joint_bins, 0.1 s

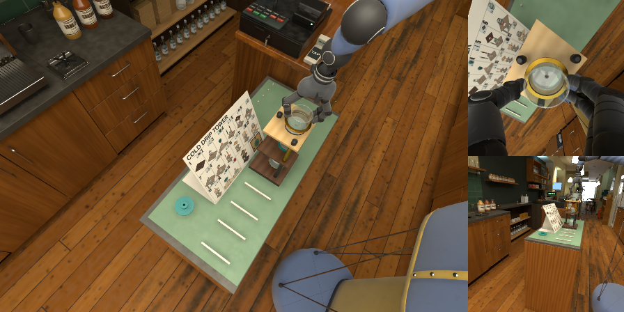R joints 120 45 -121 124 -71 11 -45, 642 -249 1244, 3 0 -100, -87 -50 -2, 71, tips 0 -48 176, 15 46 176, -15 46 175. Torso joints 927. Base. Camera 583 354 1910, 21 -43 -88, -83 -56 8

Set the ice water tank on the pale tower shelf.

127 128 128 128 128 127 128 94 128 128 128 128 128 128 128 128 128 128 128 128 128
